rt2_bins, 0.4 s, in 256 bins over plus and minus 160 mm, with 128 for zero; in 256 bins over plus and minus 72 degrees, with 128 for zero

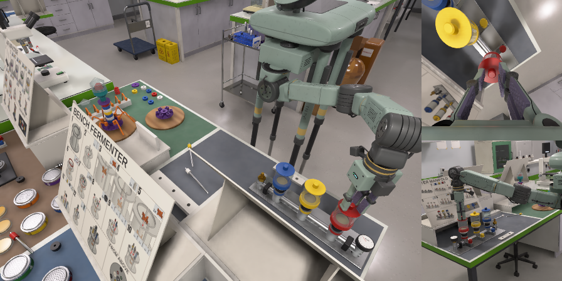R 592 495 189, 0 0 -100, -77 64 0, 27. Base. Camera 1098 486 729, -52 -54 -66, -71 70 -2

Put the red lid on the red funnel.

0 108 114 164 128 128 128 127 128 128 128
